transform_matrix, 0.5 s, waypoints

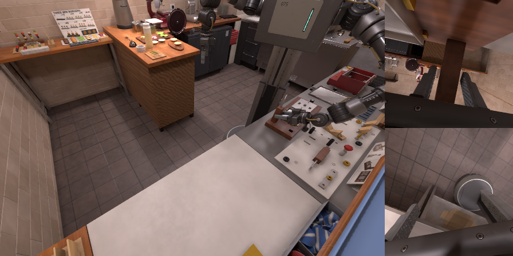R 431 -351 1186, 0 0 -100, -91 -42 0, 110. L 366 167 955, -18 -89 -42, 98 -20 1, 44. Base. Camera 1270 210 1580, -56 -43 -71, -62 79 0
right matrix: 0.417 -0.909 0.001 0.431 -0.909 -0.417 0.000 -0.351 0.001 -0.001 -1.000 1.186; gripper: 0.110
left matrix: 0.092 0.979 -0.183 0.366 0.409 -0.205 -0.889 0.167 -0.908 0.007 -0.419 0.955; gripper: 0.044
base: 0.000 0.000 0.000

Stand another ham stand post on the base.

left matrix: 0.093 0.980 -0.179 0.370 0.411 -0.201 -0.889 0.188 -0.907 0.009 -0.422 0.964; gripper: 0.046
